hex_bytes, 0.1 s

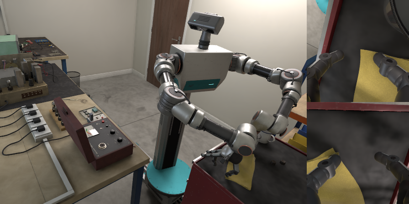R 406 697 674, -12 99 12, -70 -17 69, 51, tips 0 -35 145, 23 101 131, 0 33 147, -23 96 135. L 544 696 844, -13 96 25, 81 25 -53, 44, tips 0 33 144, 23 -102 129, 0 -29 147, -23 -102 129. Base. Camera 1682, 6 48 87, 99 -11 0

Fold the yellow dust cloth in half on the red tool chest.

80080080080080080093D8008008008008008008008008008008008008008008008008008008EA800800800800800800800800800800800800800800800
